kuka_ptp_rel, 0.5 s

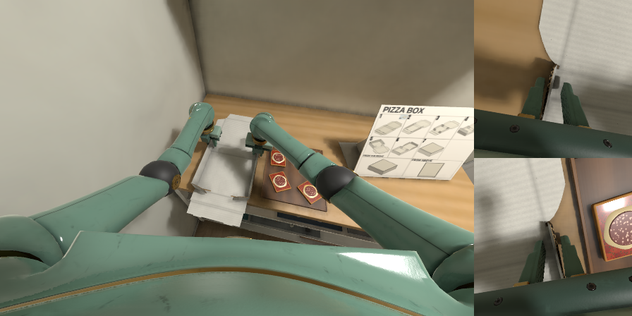R joints 46 2 -51 55 58 -98 81, 526 -70 911, 13 -3 -99, -20 -98 0, 23. L joints 43 -6 -7 47 29 -97 27, 571 151 912, 13 -3 -99, -20 -98 0, 25. Torso joints 487. Base. Camera 97 4 1512, 55 3 -83, 5 -100 0

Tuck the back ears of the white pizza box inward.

R: PTP_REL {A1 0.11, A2 -0.10, A3 0.18, A4 -0.41, A5 0.12, A6 0.49, A7 -0.51}
R: GRIP(24.2)
L: PTP_REL {A1 -0.36, A2 -0.14, A3 -0.13, A4 0.56, A5 -0.21, A6 0.00, A7 0.22}
L: GRIP(14.8)
